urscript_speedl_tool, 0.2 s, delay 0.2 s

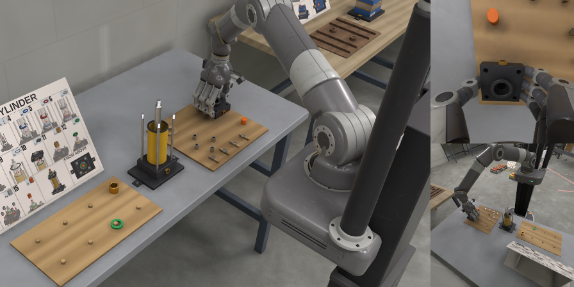R 99 1066 1588, -1 100 -1, -62 -2 -78, 78, tips 0 -53 176, 30 48 178, 0 48 178, -30 48 178. Base. Camera 1101, 6 62 79, 100 -10 0

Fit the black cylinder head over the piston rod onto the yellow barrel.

speedl(in_tool([0.021, 0.134, -0.126, 0.00, 0.00, 0.00]), a=5)
rq_move(150)
set_thumb([0.000, 0.000, 0.000])
set_index([0.000, 0.000, 0.000])
set_middle([0.000, 0.000, 0.000])
set_ring([0.000, 0.000, 0.000])
set_base([0.000, 0.000, 0.00])
